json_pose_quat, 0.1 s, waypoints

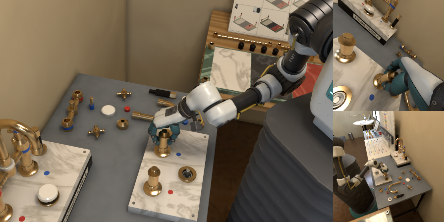R 289 -347 83, 0 0 -100, 83 -55 0, 21, tips 16 28 124, 24 64 125, 7 64 125, -10 43 56, -22 42 51. Base. Camera 701 304 938, -39 -62 -69, -88 46 8
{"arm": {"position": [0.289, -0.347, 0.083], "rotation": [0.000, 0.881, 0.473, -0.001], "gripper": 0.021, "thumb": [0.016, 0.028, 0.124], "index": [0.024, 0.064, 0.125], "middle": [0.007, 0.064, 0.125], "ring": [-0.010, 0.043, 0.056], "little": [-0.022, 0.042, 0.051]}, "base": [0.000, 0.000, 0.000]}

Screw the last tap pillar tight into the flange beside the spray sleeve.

{"arm": {"rotation": [0.000, 0.881, 0.473, 0.000], "gripper": 0.007, "thumb": [0.018, 0.048, 0.118], "index": [0.022, 0.053, 0.122], "middle": [0.006, 0.050, 0.120], "ring": [-0.011, 0.043, 0.056], "little": [-0.021, 0.041, 0.051]}, "base": [0.000, -0.001, 0.001]}
